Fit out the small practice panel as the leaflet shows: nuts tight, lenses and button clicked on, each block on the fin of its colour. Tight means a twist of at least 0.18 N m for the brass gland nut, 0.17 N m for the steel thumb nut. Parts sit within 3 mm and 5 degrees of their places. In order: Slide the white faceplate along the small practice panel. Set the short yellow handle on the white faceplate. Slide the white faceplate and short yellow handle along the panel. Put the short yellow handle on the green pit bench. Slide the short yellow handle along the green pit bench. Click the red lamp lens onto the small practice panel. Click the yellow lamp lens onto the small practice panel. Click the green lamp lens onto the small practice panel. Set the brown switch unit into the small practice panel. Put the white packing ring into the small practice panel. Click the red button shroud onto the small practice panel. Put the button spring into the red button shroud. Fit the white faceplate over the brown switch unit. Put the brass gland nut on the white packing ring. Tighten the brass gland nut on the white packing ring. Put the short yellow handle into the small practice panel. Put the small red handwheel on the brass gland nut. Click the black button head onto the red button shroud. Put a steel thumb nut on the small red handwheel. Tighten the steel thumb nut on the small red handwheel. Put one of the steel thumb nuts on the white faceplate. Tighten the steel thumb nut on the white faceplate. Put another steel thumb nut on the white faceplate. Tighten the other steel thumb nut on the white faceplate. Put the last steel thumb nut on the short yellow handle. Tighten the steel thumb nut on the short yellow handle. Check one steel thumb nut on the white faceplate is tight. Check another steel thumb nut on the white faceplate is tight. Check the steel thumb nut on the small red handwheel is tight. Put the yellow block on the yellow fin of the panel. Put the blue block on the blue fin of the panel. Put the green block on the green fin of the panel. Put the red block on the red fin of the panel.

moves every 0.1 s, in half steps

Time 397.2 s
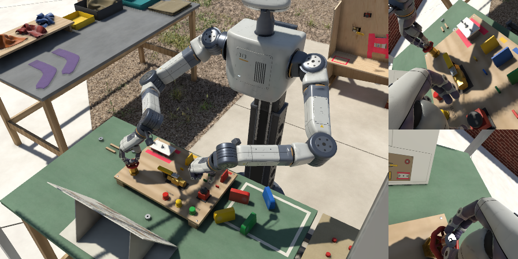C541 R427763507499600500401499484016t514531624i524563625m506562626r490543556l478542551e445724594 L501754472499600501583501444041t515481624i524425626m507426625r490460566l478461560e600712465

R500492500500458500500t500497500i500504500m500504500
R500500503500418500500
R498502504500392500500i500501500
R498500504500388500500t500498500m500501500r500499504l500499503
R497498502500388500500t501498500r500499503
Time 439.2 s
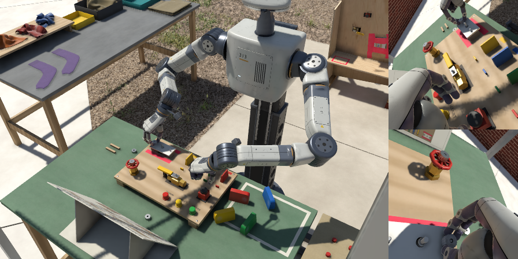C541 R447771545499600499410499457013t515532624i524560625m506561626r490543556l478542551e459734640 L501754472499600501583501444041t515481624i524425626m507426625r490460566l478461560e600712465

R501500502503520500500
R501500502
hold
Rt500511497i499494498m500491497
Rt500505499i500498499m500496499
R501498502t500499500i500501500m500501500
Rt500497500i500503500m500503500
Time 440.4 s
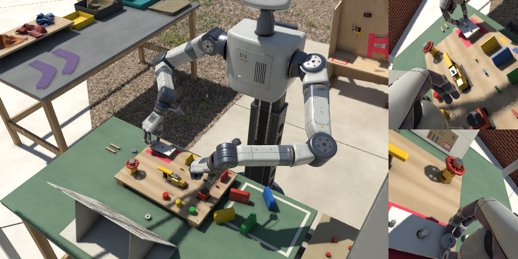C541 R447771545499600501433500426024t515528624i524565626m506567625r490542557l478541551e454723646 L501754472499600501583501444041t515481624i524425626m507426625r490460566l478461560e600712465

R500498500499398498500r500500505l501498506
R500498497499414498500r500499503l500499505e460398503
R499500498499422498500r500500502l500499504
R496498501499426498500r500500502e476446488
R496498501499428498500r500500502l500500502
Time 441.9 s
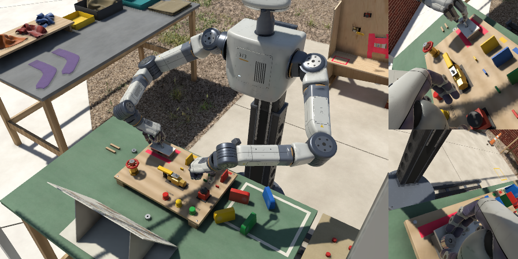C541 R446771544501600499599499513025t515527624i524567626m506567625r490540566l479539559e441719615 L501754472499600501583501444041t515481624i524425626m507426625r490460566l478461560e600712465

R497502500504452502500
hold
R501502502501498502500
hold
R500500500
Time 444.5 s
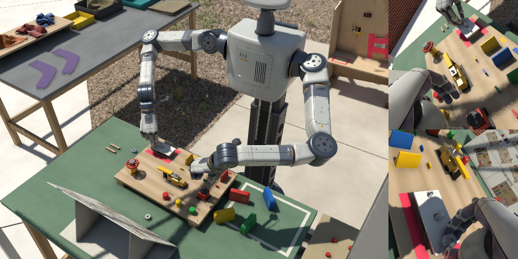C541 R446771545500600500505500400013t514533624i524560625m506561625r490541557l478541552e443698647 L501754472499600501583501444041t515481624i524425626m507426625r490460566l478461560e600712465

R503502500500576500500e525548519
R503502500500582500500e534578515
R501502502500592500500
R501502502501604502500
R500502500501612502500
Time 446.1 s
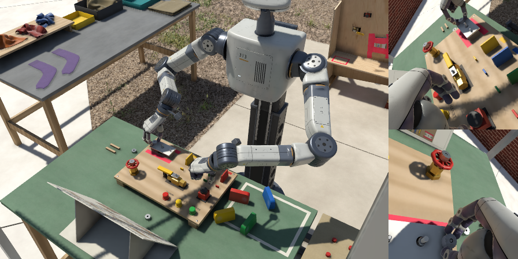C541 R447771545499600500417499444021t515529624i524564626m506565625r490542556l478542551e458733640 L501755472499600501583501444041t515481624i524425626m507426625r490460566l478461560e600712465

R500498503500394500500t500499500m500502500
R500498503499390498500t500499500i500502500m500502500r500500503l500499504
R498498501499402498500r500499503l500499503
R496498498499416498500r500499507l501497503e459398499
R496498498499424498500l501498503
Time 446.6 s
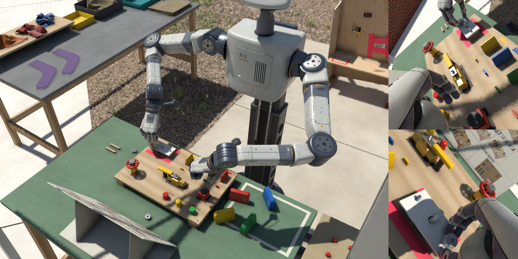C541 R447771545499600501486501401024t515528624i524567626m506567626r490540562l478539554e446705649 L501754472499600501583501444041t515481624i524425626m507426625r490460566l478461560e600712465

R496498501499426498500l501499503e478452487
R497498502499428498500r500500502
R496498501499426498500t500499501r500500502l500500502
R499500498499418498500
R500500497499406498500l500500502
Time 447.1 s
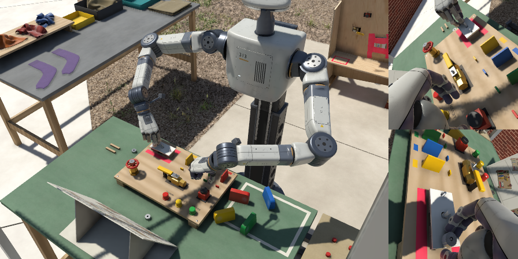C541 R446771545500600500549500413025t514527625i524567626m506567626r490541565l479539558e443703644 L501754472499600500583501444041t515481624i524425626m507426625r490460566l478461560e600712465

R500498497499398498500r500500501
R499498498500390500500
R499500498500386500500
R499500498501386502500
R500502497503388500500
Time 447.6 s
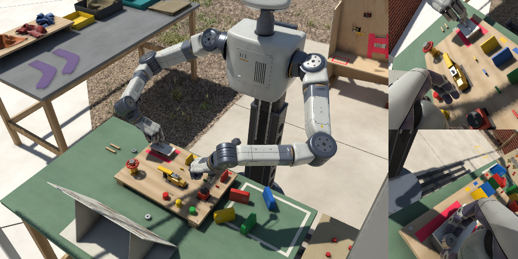C541 R446771545500600499599500488025t514527625i524567626m506567626r490541566l479539559e441716625 L501754472499600500583501444041t515481624i524425626m507426625r490460566l478461560e600712465

R500502497503388500500e494516399
R499504498503418500500
R497502500502460503500
hold
R500500503501498502500
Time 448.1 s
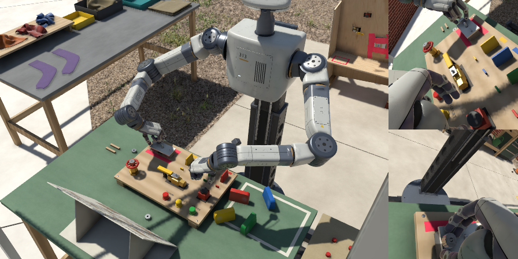C541 R446771544500600500594500533025t514527625i524567626m506567626r490541566l479539559e441718610 L501754472499600501583501444041t515481624i524425626m507426625r490460566l478461560e600712465

Re496494498
hold
R499500498
hold
Rt501506500i500494500m500495500
hold
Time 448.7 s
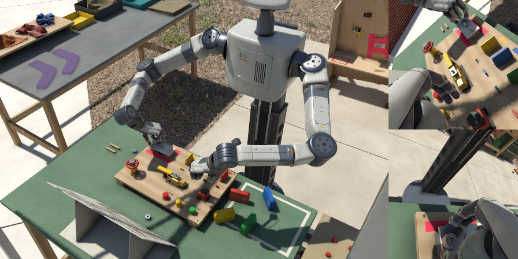C541 R446771544500600500594500534023t515528625i524566626m506566626r490541566l479539559e440718610 L501754472499600501583501444041t515481624i524425626m507426625r490460566l478461560e600712465

Rt500506500i500493500m500494500
Rt500506500i499498500m500500499
Rt500504499i499497499m500497499
Rt501510497i499494498m500495498r500500498l500500499
Rt501513495i499492497m500492497r500500497l501500497
Rt501511496m500493497
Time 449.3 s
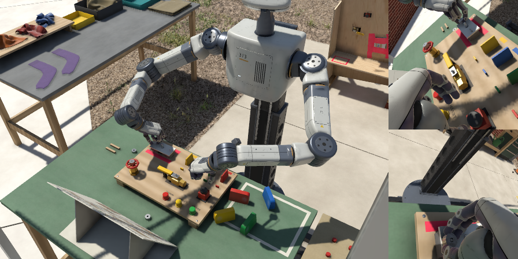C541 R446771544500600500594500534013t515533624i524561626m506563625r490541564l479539557e440718610 L501754472499600501583501444041t515481624i524425626m507426625r490460566l478461560e600712465

R500500500500512500500r500500497l501501497
R502500499500550500500t501510497i498494498m500494498r500500497
R502502499500588500500l500500498
R501502502497608500500m500495498r500500497l500500498
R501500502497614500500t500511496l500500498
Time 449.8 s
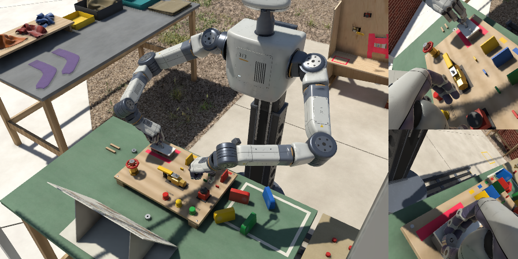C541 R446772545500600500597500476014t515533624i524561625m506562625r490540560l479540554e441716622 L501754472499600501583501444041t515481624i524425626m507426625r490460566l478461560e600712465

R500500500500612500500t501513496i499493498m500495498r500501497l500501498e507454602
R500500500500612500500t501515496i499492498m500494498l500501498
R500500500498606501500t502516495r500501498
R500500500498600501500m500493497l500501499
R500502500497588500500i498492497r499501499
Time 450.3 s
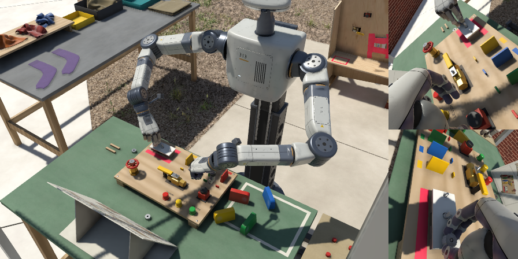C541 R446771545499600501541501409013t515533624i525561626m507562625r490542557l478541551e443704642 L501754472499600501583501444041t515481624i524425626m507426625r490460566l478461560e600712465

R500502500497580500500t502515495r499501499
R500502500499574498500e507480522
R502502499500574500500e515514519
R502502499500576500500e525550516
R502502499500578500500e535580513
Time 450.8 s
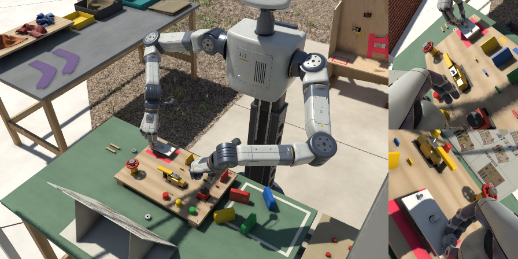C541 R447772545500600500478500402013t514533624i524560625m507562625r490542556l478541551e445702649 L501754472499600501583501444041t515481624i524425626m507426625r490460566l478461560e600712465

R500502500500590500500
R499502498500604500500
R499502498500614500500
R499502498500610500500
R500502497501576502500
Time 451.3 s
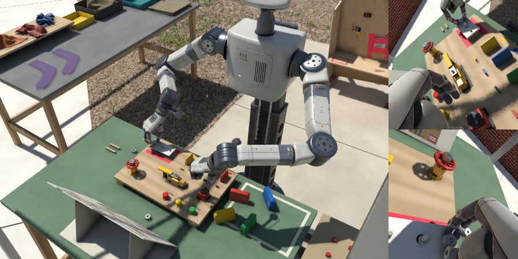C541 R447772545500600498412499453013t514533624i524560625m507562625r490542556l478541551e458731642 L501754472499600501583501444041t515481624i524425626m507426625r490460566l478461560e600712465

R500500497503534500500t504515495r500501499
hold
hold
R500502500
R500500500t502509498i499496499m500496499
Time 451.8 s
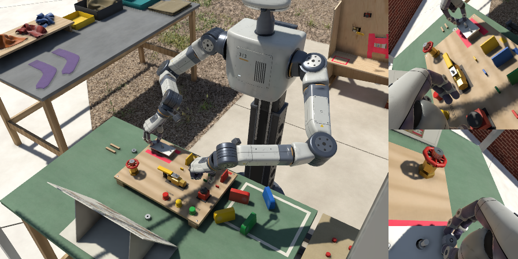C541 R447772545500600499408499460013t515533624i524560625m507562625r490543556l478541551e460737637 L501754472499600501583501444041t515481624i524425626m507426625r490460566l478461560e600712465

Rt500501500i500499500m500499500
R500498500t500498500i500502500m500502500
Rt500496500i500504500m500504500
R500498500500480500500t500496500i500504500m500505500
R500500500500440500500
R498500501500406500500t500498500i500502500m500501500r500499502l500499502
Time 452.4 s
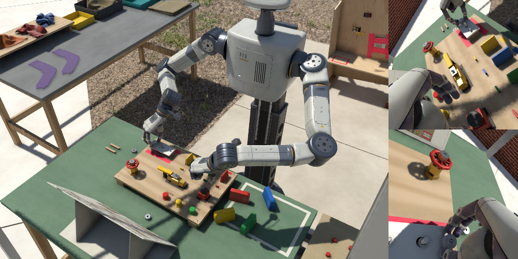C541 R447771545500600500416500446023t515528625i525565626m507567625r490543556l478541551e458732641 L501755472499600501583501444041t515481624i524425626m507426625r490460566l478461560e600712465

R498500504500390500500i499501500r500498506l501498505
R500498503499394498500i499501500r500499504l500499504
R500500500499406498500r500497504e452384513
R499498498499420498500r500498504l500500502e461408495
R497500500499426498500
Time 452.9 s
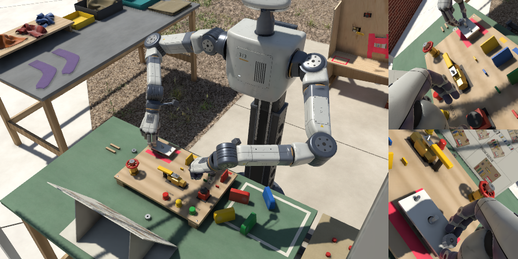C541 R447771545499600501485501401025t515527625i524566626m507567625r490539563l478540556e446703649 L501755472499600501583501444041t515481624i524425626m507426625r490460566l478461560e600712465

R496498501499428498500
R497500500499428498500r500501502l500500502
R497500500499424498500
R499502498499412498500
R500500497499400498500l501500501e492554443
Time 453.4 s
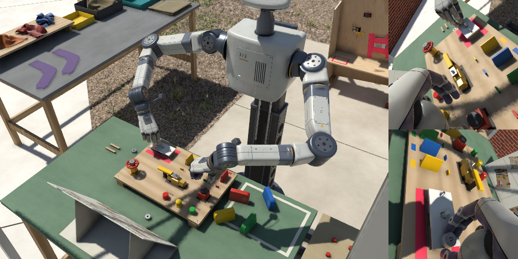C541 R446771545500600500548500412025t515527625i524567626m507567625r490540566l478540558e444706643 L501754472499600500583501444041t515481624i524425626m507426625r490460566l478461560e600712465

R500498497500394500500
R500498497500390500500
R502500499500388500500
R502502499500388500500l500499501
R500502500501386502500
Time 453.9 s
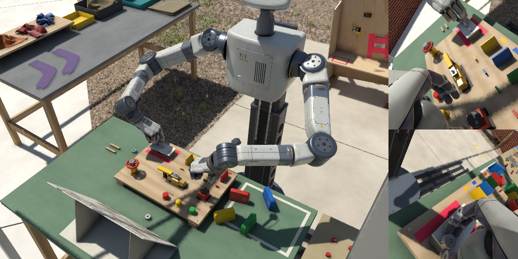C541 R446771544501600498599499485025t515527625i524567626m507567625r490540566l479539559e442718622 L501754472499600500583501444041t515481624i524425626m507426625r490460566l478461560e600712465

R499504498502396503500e491504409
R499502498504434502500
hold
hold
hold
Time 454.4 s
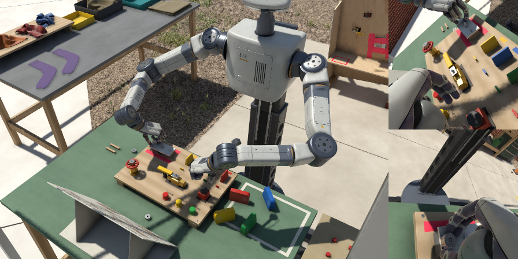C541 R446771544501600500594499533025t515527625i524567626m507567625r490540566l479539560e440718610 L501754472499600501583501444041t515481624i524425626m507426625r490460566l478461560e600712465

Rt500502500i500498500m500499500
Rt500506500i500494500m500495500
hold
Rt500505500i500494500m500495500
Rt500500499i500499500m500495500
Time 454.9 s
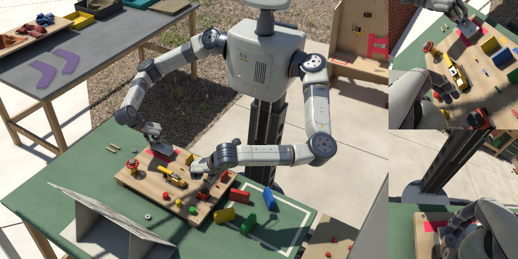C541 R446771544500600500594500533016t515531625i524563626m507562626r490540566l479539560e440718610 L501754472499600501583501444041t515481624i524425626m507426625r490460566l478461560e600712465

R498502501498526501500t500502499i499497499m500499499
R498504501498566501500t501508498i499494498m500497498r500500499l500501499
R497504502500600500500t501515496i499492497m499495497r500500497l501500497
R497504502500612500500t503518495i498491497m499493497l501500497
R497504502500614500500m499493497r500500497l501501497e506460604
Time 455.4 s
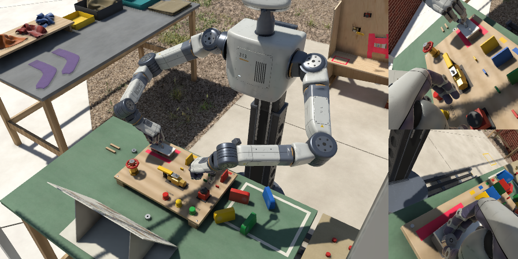C541 R446772545500600500597500477014t513533624i524561625m506562625r490540564l479539557e441716624 L501754472499600501583501444041t515481624i524425626m507426625r490460566l478461560e600712465

R498502501498612501500r500500497l501501497
R498502501498610501500t505516495i498491497
R498504501497604500500r500500497l500500498
R498504501497598500500
R498504501498586501500r500501497l500500498
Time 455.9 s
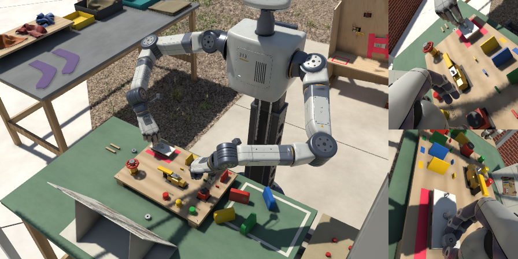C541 R446772545500600500542500409013t514533624i524562625m506561625r490540560l479540554e443703643 L501754472499600501583501444041t515481624i524425626m507426625r490460566l478461560e600712465

R501504502500576500500
R501504502500574500500e510492523
R503504500500576500500r500501498l500501499e519528518
R503504500500578500500e529562518
R501504502498588501500
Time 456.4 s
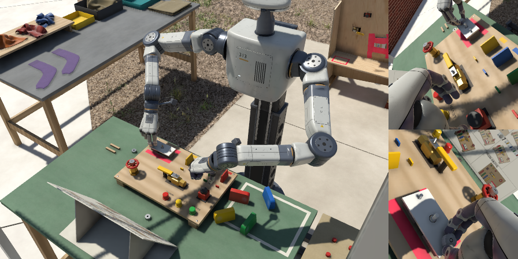C541 R447772545500600500480500402013t513533624i524562625m506561625r490541557l478541552e446704649 L501754472499600501583501444041t515481624i524425626m507426625r490460566l478461560e600712465

R500502500498600501500t505516495i499490497r499501499l500501499
R500502500501610502500
R500502500500614500500
R502502499500596500500
R502502499501556502500
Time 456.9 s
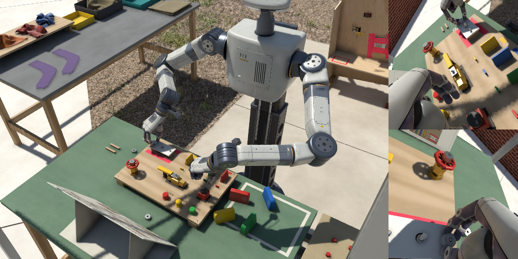C541 R447772545500600499412500452013t514533624i525562626m506561625r490542556l478542551e458732640 L501754472499600501583501444041t515481624i524425626m507426625r490460566l478461560e600712465

hold
hold
hold
R500500500t503509498i498494499m500496499
Rt500501500i500499500m500499500
R500498500t500498500i500502500m500502500
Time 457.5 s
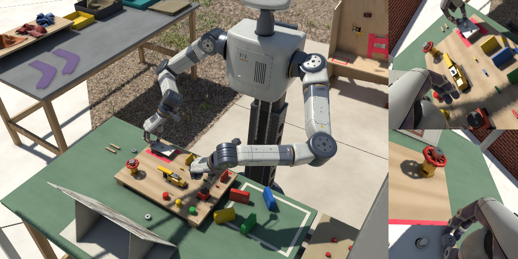C541 R447771545499600500409499459015t514532625i525562626m506561625r490542556l478542551e459735637 L501754472499600501583501444041t515481624i524425626m507426625r490460566l478461560e600712465

R500500500500494500500t500496500i500504500m500504500
R500500500500458500500t500496500i500505500m500505500
R498500501500418500500m500503500
R498500504500394500500t500497500m500501500r500500501l500500501
R500500503499390498500
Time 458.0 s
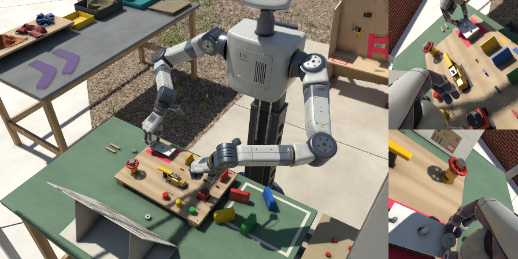C541 R447771545499600501436500423024t514528625i525567626m506566625r490542556l478542551e453720647 L501754472499600501583501444041t515481624i524425626m507426625r490460566l478461560e600712465

R500500500499402498500
R499500498499414498500i500500499e461400502
R497500500499422498500
R494500502499426498500e479456486
R496500501499428498500t501500500r500499502l501498502
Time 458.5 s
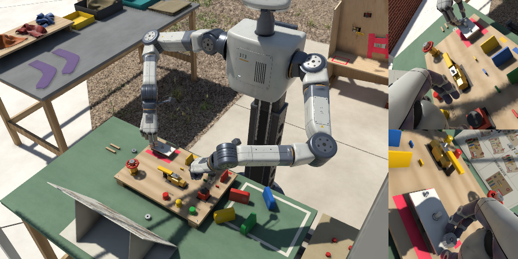C541 R446772546500600501505501400025t514526625i525567625m506566625r490542557l478542552e444700648 L501754472499600501583501444041t515481624i524425626m507426625r490460566l478461560e600712465

R496498501500428500500r500498503l501498503
R499500498500418500500l501499503
R500498497499406498500i499500501r500499503l500499503
R502498496499396498500l500500502
R500500497500390500500i499499500m501501500r500500502
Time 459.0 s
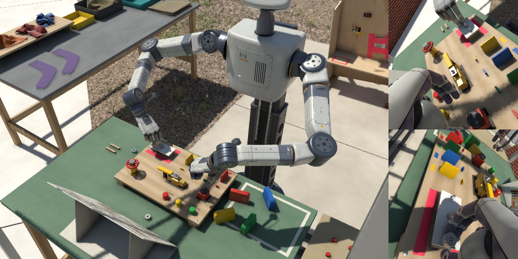C541 R446771545500600500571500429026t514526625i524568626m506566625r490540561l478539556e443709638 L501754472499600500583501444041t515481624i524425626m507426625r490460566l478461560e600712465

R500500497500388500500r500500502l501500502
R500500497500388500500r500500502
R499500498501388502500r500500502
R499504498502388503500r500500502l500500502e492512400
R499504498504418502500r500500502
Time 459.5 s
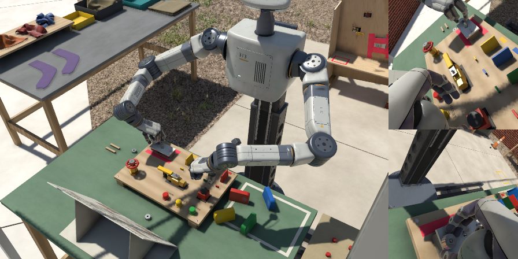C541 R446771544500600498599500517025t514526625i524567625m507567625r490540564l479539558e441718615 L501754472499600501583501444041t515481624i524425626m507426625r490460566l478461560e600712465

R499502498503460500500
hold
R498500501501498502500
R498500501
hold
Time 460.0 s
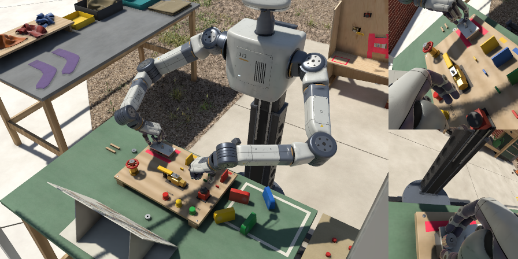C541 R446772544500600500594500534025t514526625i524567625m507567625r490540566l478539560e441718610 L501754472499600501583501444041t515481624i524425626m507426625r490460566l478461560e600712465

Rt501506500i500496500m500495500
hold
Ri500495500m500495500
Rt500505500i500495500m499500500
R500502500500514500500t500504499i500499500m499498499
